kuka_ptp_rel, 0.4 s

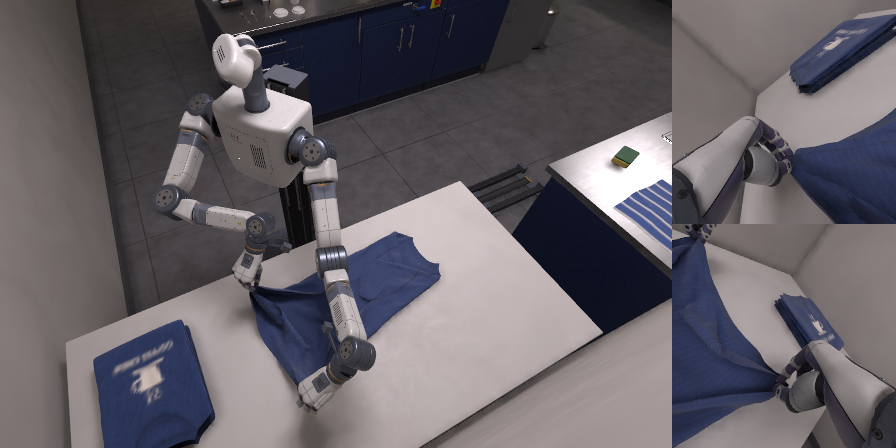R joints 69 -10 -89 93 29 -102 96, 448 188 112, 6 1 -100, 100 -1 6, 0, tips 16 39 123, 17 54 124, 6 45 63, -10 43 56, -22 42 51. L joints 47 28 28 56 39 -89 -63, 647 510 112, 15 -8 -99, -85 50 -17, 0, tips 16 -43 122, 21 -56 125, 5 -55 124, -13 -52 122, -28 -53 109. Torso joints 691. Base. Camera 790 669 1183, -52 -27 -81, -47 88 0

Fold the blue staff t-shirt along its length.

R: PTP_REL {A1 0.30, A2 3.59, A3 -1.25, A4 7.89, A5 0.68, A6 -5.39, A7 5.57}
L: PTP_REL {A1 -0.06, A2 -0.02, A3 0.03, A4 -0.05, A5 0.01, A6 0.08, A7 -0.07}
SET_torso({t1 0.9})
